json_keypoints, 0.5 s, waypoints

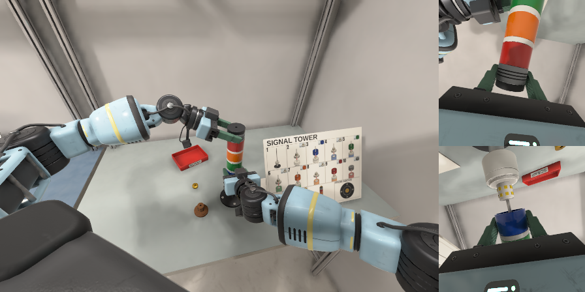R 572 182 158, 76 56 -34, -60 80 0, 55. L 569 182 324, 41 -82 -40, 89 45 0, 55. Base. Head 25 37. Camera 133 37 622, 72 34 -61, 42 -91 0
{"right": {"points": [481.5, 115.2, 199.5, 594.4, 152.1, 158.5, 549.9, 212.1, 158.2]}, "left": {"points": [519.1, 280.0, 372.4, 602.2, 198.9, 324.4, 535.6, 165.0, 324.5]}, "base": [0.0, 0.0, 0.000], "head": [0.435, 0.650]}

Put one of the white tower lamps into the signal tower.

{"right": {"points": [481.0, 115.0, 193.3, 590.9, 156.0, 152.4, 552.4, 208.0, 152.2]}, "left": {"points": [518.9, 279.2, 365.3, 597.6, 195.7, 317.3, 539.8, 166.4, 317.5]}, "base": [0.1, -0.1, 0.000], "head": [0.432, 0.650]}
